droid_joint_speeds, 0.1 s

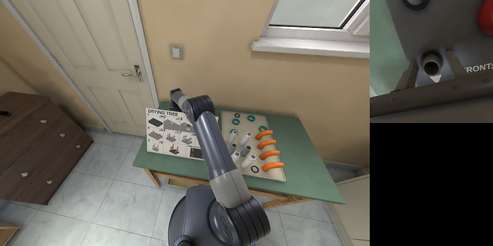R joints -30 72 39 -5 62 31, 645 321 72, 14 0 -99, 1 -100 0, 56. Torso joints 508. Base. Head 10 51. Camera 17 168 769, 63 11 -77, 17 -99 0

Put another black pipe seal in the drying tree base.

[0.02, -0.21, 0.01, 0.01, 0.20, -0.03, 0.49, -0.001, 0.000, 0.000, 0.00, 0.00, 0.00]
